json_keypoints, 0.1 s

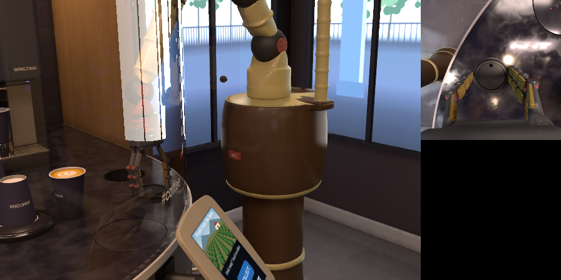R 599 86 963, 1 17 -99, 100 4 1, 90. Camera 1285 1206 1435, -61 -75 -25, -78 63 -2
{"arm": {"points": [598.3, 65.3, 1081.1, 543.9, 83.1, 962.0, 654.0, 88.1, 963.6]}}

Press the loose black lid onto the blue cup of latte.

{"arm": {"points": [598.5, 65.1, 1081.0, 548.2, 83.3, 962.1, 650.2, 87.7, 963.5]}}
